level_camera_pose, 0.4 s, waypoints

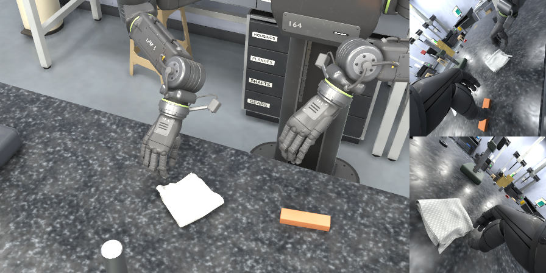R -84 787 716, -2 100 -7, -48 -7 -88, 24, tips 13 22 104, 18 58 106, 4 58 105, -10 59 102, -24 60 92. L 182 689 682, 0 100 0, 85 0 53, 49, tips 13 -8 104, 18 -70 105, 3 -70 105, -10 -70 102, -23 -72 92. Camera 836, 0 70 72, 100 0 0
R479697429498600493452493412024t500500500i500500500m500500500r500500500l500500500 L545672420500600500585500553049t500500500i500500500m500500500r500500500l500500500

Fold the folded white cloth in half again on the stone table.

R485698428498600498425497434024t500499500
